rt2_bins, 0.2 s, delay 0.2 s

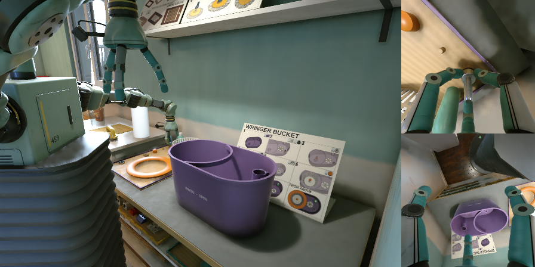R 361 -127 1280, 0 0 -100, 0 100 0, 142, tips 0 -82 147, 71 41 147, -71 41 147. L 343 753 839, 0 0 -100, -49 87 0, 22, tips 0 19 145, 16 -9 145, -16 -9 146. Base. Camera 511 -655 1332, 2 96 -29, 100 -2 -1

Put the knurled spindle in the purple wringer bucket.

0 128 128 128 128 128 128 0 128 128 128 128 128 128 128 128 128 128 128 140 128 128 128 243 128 128 128 128 128 128 128 128 128 128 128 128
